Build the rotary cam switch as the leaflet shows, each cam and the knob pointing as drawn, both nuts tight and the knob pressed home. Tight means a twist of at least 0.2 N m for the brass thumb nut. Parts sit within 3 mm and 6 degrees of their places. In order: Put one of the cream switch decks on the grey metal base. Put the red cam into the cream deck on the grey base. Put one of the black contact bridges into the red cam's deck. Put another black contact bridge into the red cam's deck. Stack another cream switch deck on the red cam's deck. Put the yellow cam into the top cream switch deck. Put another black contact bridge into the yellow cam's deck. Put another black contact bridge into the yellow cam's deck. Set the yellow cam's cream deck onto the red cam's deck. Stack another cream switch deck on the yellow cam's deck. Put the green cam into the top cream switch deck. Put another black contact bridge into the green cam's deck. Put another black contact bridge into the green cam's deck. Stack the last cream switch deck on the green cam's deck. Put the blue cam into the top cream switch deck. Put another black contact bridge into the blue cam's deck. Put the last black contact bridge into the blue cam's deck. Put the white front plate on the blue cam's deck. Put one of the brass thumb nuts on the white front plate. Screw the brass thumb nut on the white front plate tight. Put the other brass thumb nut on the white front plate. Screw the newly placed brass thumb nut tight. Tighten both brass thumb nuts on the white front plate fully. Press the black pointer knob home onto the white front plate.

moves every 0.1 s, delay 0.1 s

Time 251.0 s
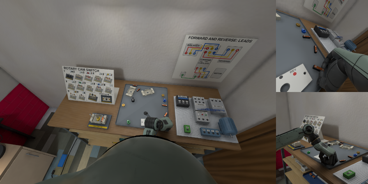C552 R542710330500600501592500540000t523543628i525570631m508552583r487548574e494663231

R500494499
R500491500t500503499i500496498m500501498r500501498
R499490501t500503499
R499491501t500502500i500498499m500501500r500501500
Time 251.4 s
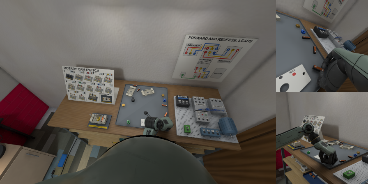C552 R542707329500600501592500540000t523543628i525570631m508552580r486550571e494663231

R498493501m500500502
R496494501500497500500r500500502
R493494502500495500500t500502499m500500502r500499502
R487494503500492501500
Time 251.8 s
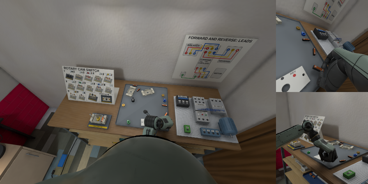C552 R541704330500600501591500541000t523543629i524570631m508553580r486551571e494663231

R481495505500488501500
R476496507500485500500
R472495508500483500500
R470495507500481500500
